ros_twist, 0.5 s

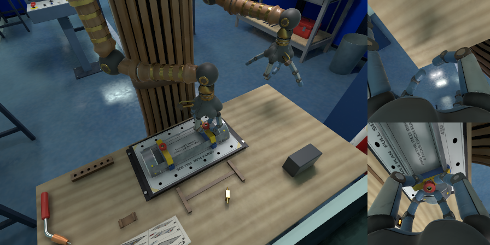R 319 126 112, -1 1 -100, -63 78 1, 45, tips 0 -33 179, 32 0 179, 0 32 179, -32 0 178. L 138 540 167, 0 0 -100, 53 -85 0, 31, tips 0 26 162, 146 0 157, 0 -25 163, -145 0 158. Base. Camera 885 -69 813, -65 11 -75, 23 97 -6

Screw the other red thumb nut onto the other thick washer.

right_twist: {linear: {x: 0.001, y: 0.000, z: 0.000}, angular: {x: 0.01, y: 0.00, z: 1.82}}
right_gripper: {position: 0.045}
right_thumb: {thumb_x: 0.000, thumb_y: 0.000, thumb_z: 0.000}
right_index: {index_x: 0.000, index_y: 0.000, index_z: 0.000}
right_middle: {middle_x: 0.000, middle_y: 0.000, middle_z: 0.000}
right_ring: {ring_x: 0.000, ring_y: 0.000, ring_z: 0.000}
left_twist: {linear: {x: 0.000, y: 0.000, z: 0.000}, angular: {x: 0.00, y: 0.00, z: 0.00}}
left_gripper: {position: 0.032}
left_thumb: {thumb_x: 0.000, thumb_y: 0.000, thumb_z: 0.000}
left_index: {index_x: 0.000, index_y: 0.000, index_z: 0.000}
left_middle: {middle_x: 0.000, middle_y: 0.000, middle_z: 0.000}
left_ring: {ring_x: 0.000, ring_y: 0.000, ring_z: 0.000}
cmd_vel: {linear: {x: 0.000, y: 0.000}, angular: {z: 0.000}}
